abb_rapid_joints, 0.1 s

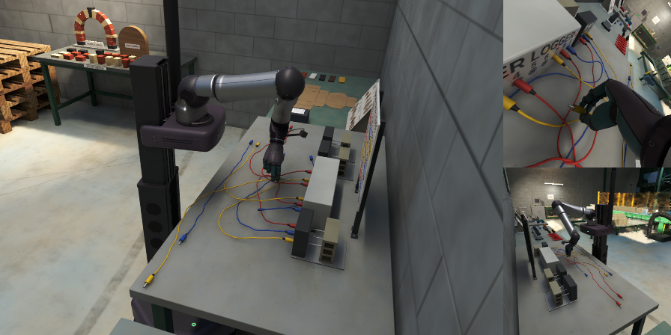R joints 15 76 51 114 93 -86 7, 375 60 68, 0 0 -100, -7 -100 0, 7, tips 14 34 125, 25 57 126, 7 56 126, -10 42 56, -22 42 51. Torso joints 865. Base. Camera 400 -1215 855, -9 86 -51, 99 13 5
MoveAbsJ [14.9,75.9,50.7,114.0,93.3,-85.6,6.7], vmax, fine, tool0;
g_MoveTo 7.5;
Set_thumb [14.1,33.8,124.6];
Set_index [24.7,56.5,126.0];
Set_middle [6.7,55.9,125.5];
Set_ring [-10.0,42.3,56.1];
Set_little [-22.0,42.1,50.7];
Set_torso [865.3];
Set_base [0.0,0.0,0.0];

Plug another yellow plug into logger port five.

MoveAbsJ [16.7,75.3,49.9,112.9,93.0,-85.0,5.0], vmax, fine, tool0;
g_MoveTo 0.0;
Set_thumb [16.9,53.0,117.6];
Set_index [22.0,45.7,122.1];
Set_middle [6.1,48.6,121.3];
Set_ring [-10.5,41.8,56.8];
Set_little [-21.3,41.3,51.0];
Set_base [0.2,0.0,0.0];
